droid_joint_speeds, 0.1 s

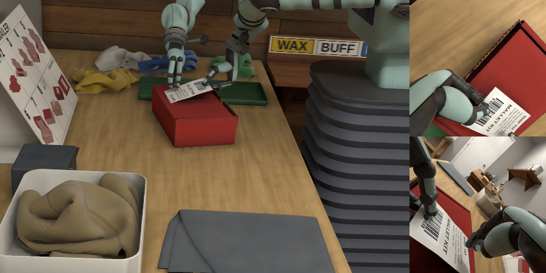R joints 92 38 -124 73 17 40 49, 522 -57 111, 3 31 -95, 10 95 31, 0, tips 10 42 102, 17 35 103, 2 42 105. L joints 92 5 -99 84 -145 91 94, 441 -69 110, 86 22 -45, 44 11 89, 0, tips 13 -34 103, 18 -42 105, 3 -41 105. Torso joints 310. Base. Camera 569 1490 645, -8 -91 -40, -100 5 7

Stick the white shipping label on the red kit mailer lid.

[-0.07, -0.05, 0.02, -0.06, 0.00, -0.01, -0.03, 1.00, 0.000, 0.000, 0.000, 0.000, 0.000, 0.000, 0.000, 0.000, 0.000, -0.01, 0.00, 0.00, -0.02, 0.00, -0.01, -0.01, 1.00, 0.000, 0.000, 0.000, -0.003, 0.010, -0.009, 0.000, 0.000, 0.000, 0.000, 0.000, 0.000, 0.00]
